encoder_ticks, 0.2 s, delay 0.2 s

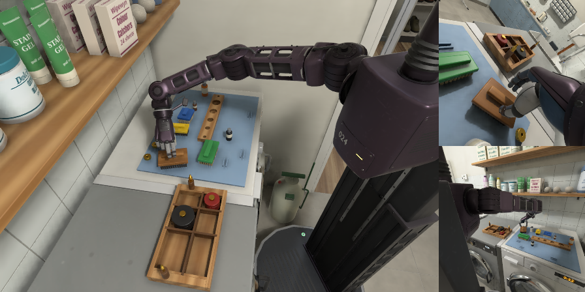R joints 69 52 -90 48 130 -72 -100, 512 -339 925, 0 0 -100, 13 99 0, 41, tips 13 12 105, 20 66 106, 5 66 106, -8 34 55, -18 33 50. Torso joints 757. Base. Camera 520 323 1603, -18 -67 -72, -96 27 -1
2838,2642,1029,2598,3529,1228,909,41,13,12,105,20,66,106,5,66,106,-8,34,55,-18,33,50,757,0,0,2048

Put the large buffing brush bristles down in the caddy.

2812,2616,1040,2547,3534,1227,876,33,13,16,105,20,62,106,5,61,105,-9,34,54,-17,33,50,757,0,0,2048
